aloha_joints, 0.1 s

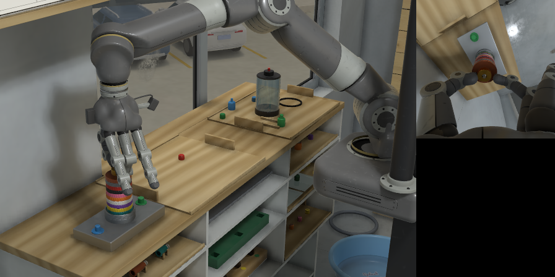R joints -33 44 39 65 -55 95 -114, 451 539 151, 0 0 -100, -90 44 0, 30, tips 0 -28 158, 30 124 157, 0 25 160, -30 124 157. Torso joints 665. Base. Camera -487 1555 812, 52 -76 -39, -82 -57 1
[-0.575, 0.770, 0.682, 1.137, -0.958, 1.652, -1.988, 0.20, 0.000, -0.028, 0.158, 0.030, 0.124, 0.157, 0.000, 0.025, 0.160, -0.030, 0.124, 0.157, 0.665, 0.000, 0.000, 0.000]

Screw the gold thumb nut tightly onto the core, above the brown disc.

[-0.576, 0.771, 0.681, 1.135, -0.959, 1.653, -1.983, 0.19, 0.000, -0.026, 0.158, 0.030, 0.124, 0.157, 0.000, 0.023, 0.160, -0.030, 0.124, 0.157, 0.665, 0.000, 0.000, 0.000]
